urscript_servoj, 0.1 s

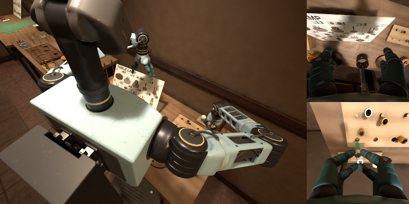R joints 70 55 -97 85 -111 57 139, 534 -331 109, 21 -5 -98, 20 98 0, 9, tips 19 -13 130, 19 12 131, -19 6 128, -19 -6 128. L joints 81 35 -70 89 -98 105 -38, 515 158 348, 0 0 -100, 0 -100 0, 112, tips 19 66 131, 19 -66 131, -19 -66 131, -19 66 131. Torso joints 793. Base. Camera -101 -233 857, 61 31 -72, 48 -88 2
servoj([1.2167, 0.9633, -1.6921, 1.4807, -1.9341, 0.9957, 2.4311]) # right
rq_move(235) # right
set_thumb([0.019, -0.013, 0.130]) # right
set_index([0.019, 0.012, 0.131]) # right
set_middle([-0.019, 0.006, 0.128]) # right
set_ring([-0.019, -0.006, 0.128]) # right
servoj([1.4162, 0.6166, -1.2144, 1.5607, -1.7043, 1.8336, -0.6671]) # left
rq_move(0) # left
set_thumb([0.019, 0.066, 0.131]) # left
set_index([0.019, -0.066, 0.131]) # left
set_middle([-0.019, -0.066, 0.131]) # left
set_ring([-0.019, 0.066, 0.131]) # left
set_torso([0.793])
set_base([0.000, 0.000, 0.0000])

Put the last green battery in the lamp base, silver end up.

servoj([1.2896, 1.0861, -1.7032, 1.6804, -1.8862, 1.0328, 2.2159]) # right
rq_move(255) # right
set_thumb([0.019, -0.005, 0.127]) # right
set_index([0.019, -0.002, 0.124]) # right
set_middle([-0.019, -0.001, 0.125]) # right
set_ring([-0.019, 0.000, 0.125]) # right
servoj([1.4175, 0.6162, -1.2139, 1.5605, -1.7040, 1.8347, -0.6668]) # left
set_base([0.000, 0.000, 0.0001])
